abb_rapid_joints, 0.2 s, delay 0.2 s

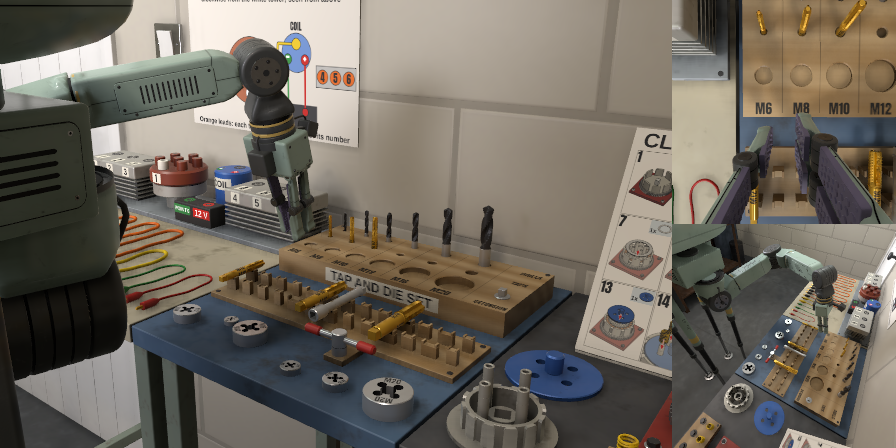R joints -76 103 76 106 82 86 -33, 722 164 97, 26 0 -96, 1 -100 0, 21. Torso joints 619. Base. Camera -40 -521 416, 75 59 -30, 62 -78 1
MoveAbsJ [-76.0,103.1,76.2,106.3,81.6,86.3,-33.2], vmax, fine, tool0;
g_MoveTo 20.8;
Set_torso [619.1];
Set_base [0.0,0.0,0.0];

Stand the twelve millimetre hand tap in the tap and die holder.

MoveAbsJ [-70.5,105.6,81.4,93.7,72.3,100.7,-26.0], vmax, fine, tool0;
Set_base [-0.1,0.0,0.0];
